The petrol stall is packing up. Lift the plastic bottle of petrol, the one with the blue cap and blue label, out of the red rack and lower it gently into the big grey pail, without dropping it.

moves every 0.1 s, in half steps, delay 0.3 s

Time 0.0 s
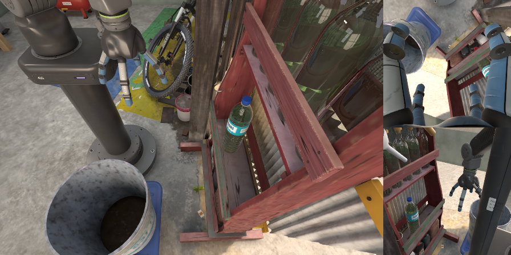C554 R462586352500600500600500504150t500414647i586500647m500586647r414500647e400468392

hold
R513506502498496496500t500503501i496500502m500496502r504500502
R533514507497490490500t500507502i489500503m500489503r511500503
R557526513494482485500t500502501i497500501m500497501r503500501
R572536516493476479500t500511503i484500504m500484504r516500504
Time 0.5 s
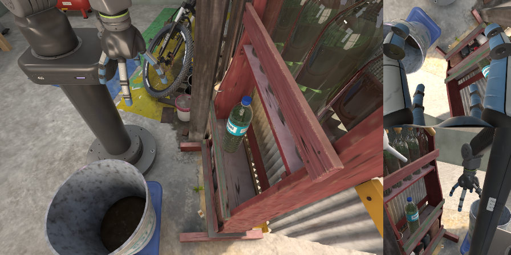C554 R462586352500600500600500504150t500414647i586500647m500586647r414500647e400468392

R582542517491472475500t500499499i504500498m500504498r496500498
R588546516489470472500t500502501i496500501m500496501r504500501
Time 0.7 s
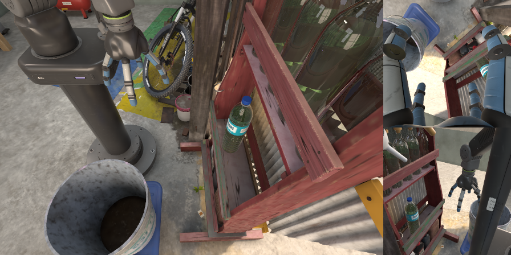C554 R465587352503600499600497507145t500418648i580500649m500580649r420500649e401469392

R594546518489468472500t500510502i483500502m500483502r517500502
R595548517489468472500t500502498i502500497m500502497r498500497
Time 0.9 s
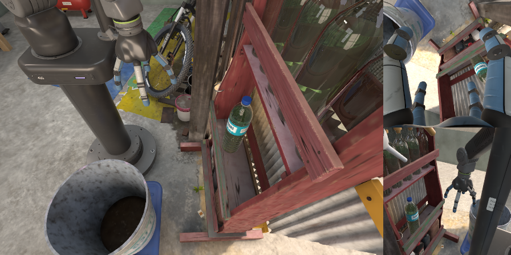C554 R472590354509600497599491515137t500422649i575500650m500575650r425500650e404469390

R597548516489468472500i505500496m500505496r495500496
R594552515491470471500t500497497i509500496m500509496r491500496
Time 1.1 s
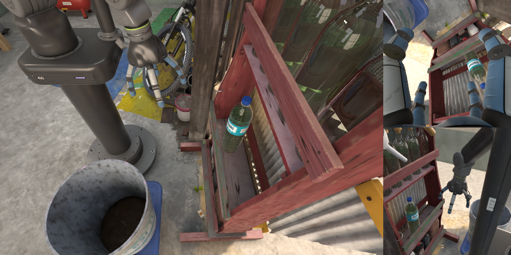C554 R480595355518598495596484524140t500421649i576500649m500576649r424500649e407471389

R595552517490470469500t500501499r498500499
R595554517490468469500t500511501i485500502m500485502r515500502
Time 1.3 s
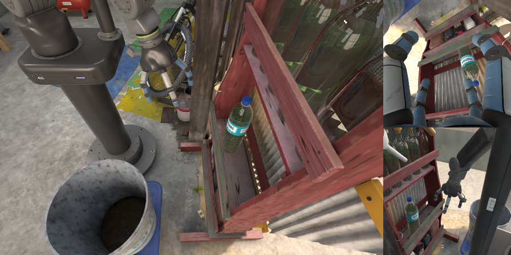C554 R489599357526596495591477534127t500427649i569500650m500569650r431500650e412473386

R598552518488468470500t500501500i499500500m500499500r501500500
R597550516489468472500t500499499i501500499m500501499r499500499
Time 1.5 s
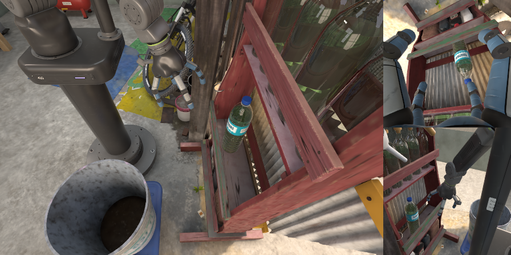C554 R498603358535594495585471543135t500424647i576500647m500576647r424500647e417475383

R594546515489470472500
R591544508490470473500
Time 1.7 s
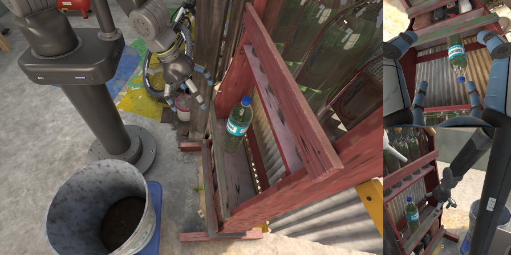C554 R506608360544590496578465552124t500430648i570500648m500570648r431500648e421479378

R580540505491474475500
R567534503493478479500
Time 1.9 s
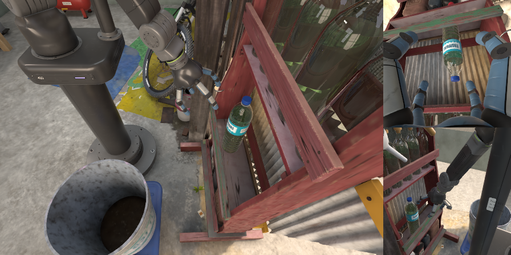C554 R515612361551586497569461560129t500427647i572500647m500572647r428500647e426484372

R545522503496486484500
R524512503
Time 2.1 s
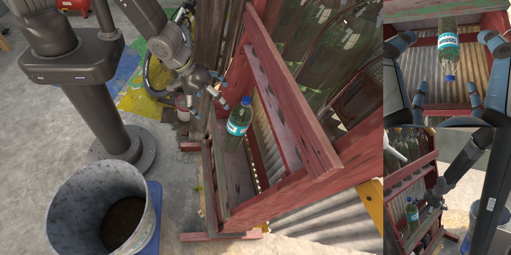C554 R523616362558582500561457567132t500426646i574500647m500574647r426500647e430490366

hold
hold
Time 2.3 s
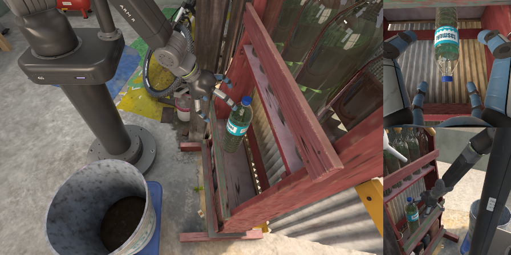C554 R529619363563578502553455572132t500426646i574500647m500574647r426500647e433496361

hold
R515518499
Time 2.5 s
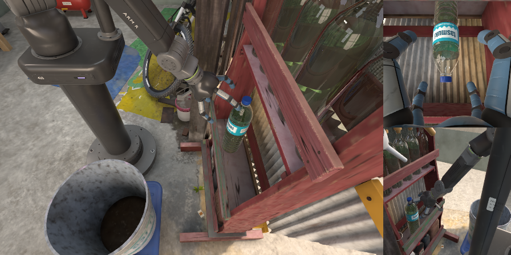C554 R531619363564576503551454573132t500426646i574500647m500574647r426500647e434499359

R533534498
R555554500
R564560500
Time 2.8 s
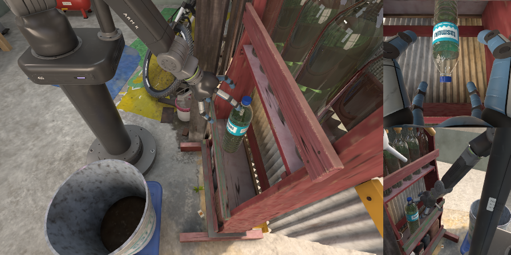C554 R531619363564576503551454573132t500426646i574500647m500574647r426500647e434500358

R566562501
R559558500t500503500i497500500m500497500r502500500
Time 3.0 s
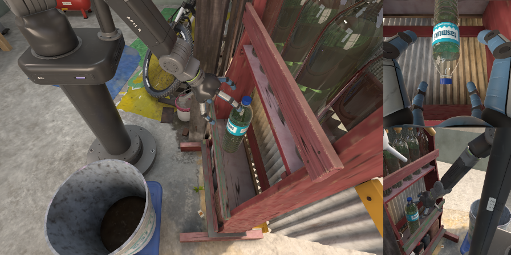C554 R533622363564576503551454573132t500426646i574500647m500574647r426500647e436502358

R550550500t500509500i491500500m500491500r508500500
R541542501t500512500i488500500m500488500r511500500
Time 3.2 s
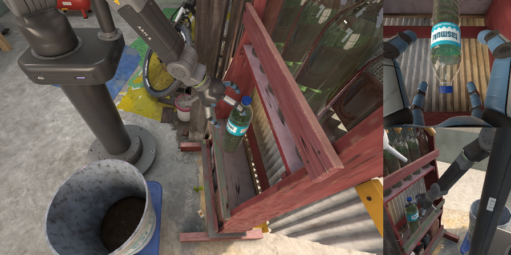C554 R539627363564577503551454573132t500426646i574500647m500574647r426500647e441508359

R533532503i488500500m500488500r511500500
R526526502t500506500i488500500m500488500r511500500
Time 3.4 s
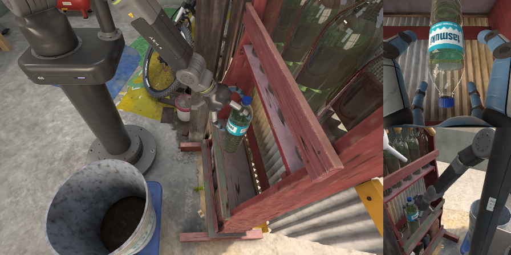C554 R544632363564577503551454573131t500427646i574500647m500574647r426500647e445514359

R514516501t500503500i488500500m500488500r512500500
Rt500504500i488500500m500488500r512500500
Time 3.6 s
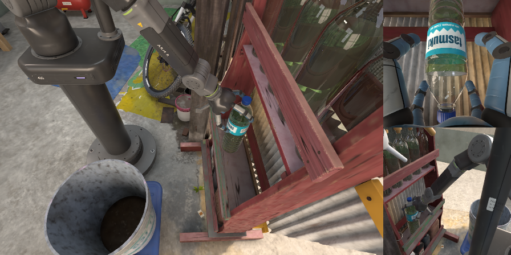C554 R548636363564577503551454573117t500434646i567500647m500567647r432500647e448519360

Rt500506500i488500500m500488500r506500500
Rt500508500i501500500m500501500r498500500
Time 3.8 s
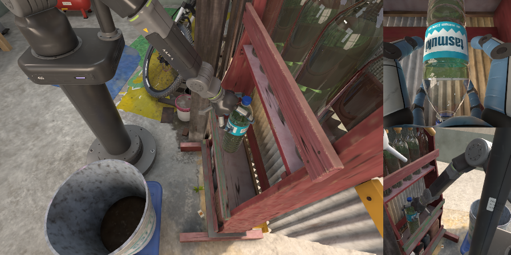C554 R551639363564577503551454573106t500439646i560500646m500560646r439500647e450522361

R500502500t500509500i501500500m500501500
Rt500504500i489501499m500489499r511501499
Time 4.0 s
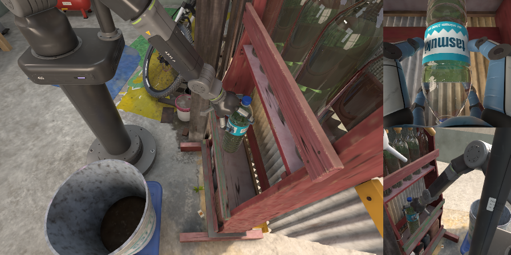C554 R552640363564576503551454573097t500440646i555500647m500554647r444500647e451523361

Rt500517498i467500493m500466492r532500494
Rt500530492i450500482m500449481r549500484
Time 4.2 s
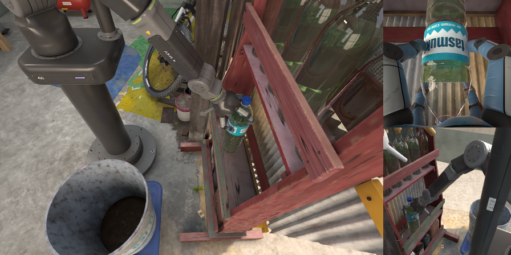C554 R551640363564576503551454573093t500444646i554499647m500553647r443499647e451523361

Rt500535490i448501479m501447478r553501481
Rt500535490
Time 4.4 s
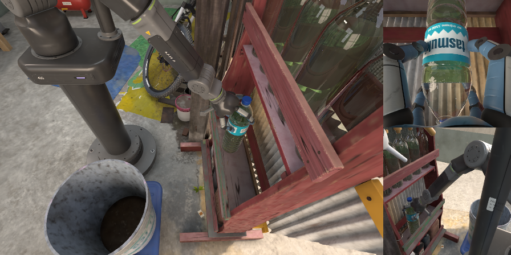C554 R551640363564577503551454573092t500446647i554500647m500554647r443500647e451523361

Rm500451479r550502482
hold
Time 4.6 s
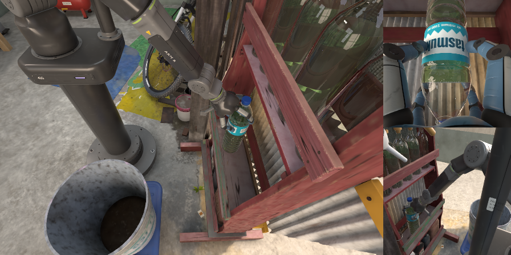C554 R551640363564577503551455573088t500446646i551499646m500550646r445499646e451523361

Ri449501479
R502500499
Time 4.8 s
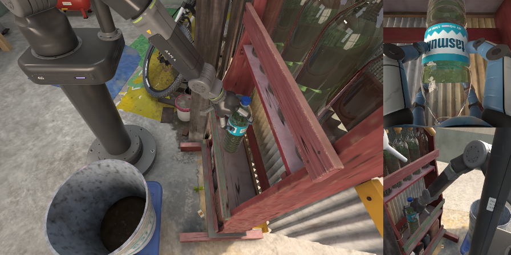C554 R551640363564577503552455573085t500448646i551499646m500549646r447499646e451523362

hold
R503500501
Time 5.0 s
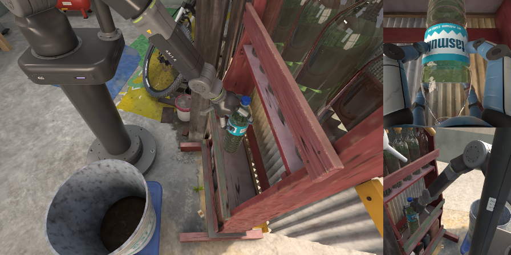C554 R551640363563577503552455573085t500448646i551499646m500549646r447499646e451523362

R503500501
hold
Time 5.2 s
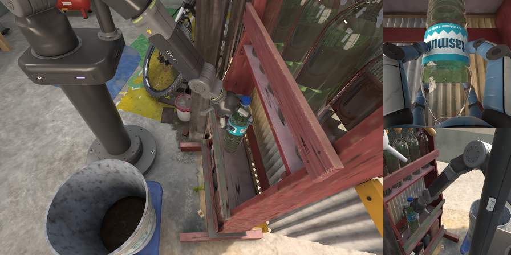C554 R551640363563577503552455573085t500448646i551499646m500549646r447499646e451523362

hold
R497486499500500496500t500533491r550503482
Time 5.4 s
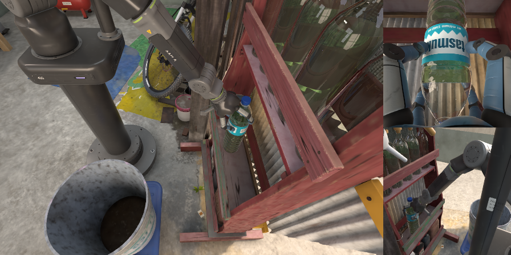C554 R552640363563577503552455573085t500448646i551499646m500549646r447499646e451523362

R493472499500500491500
R488450499499500482500
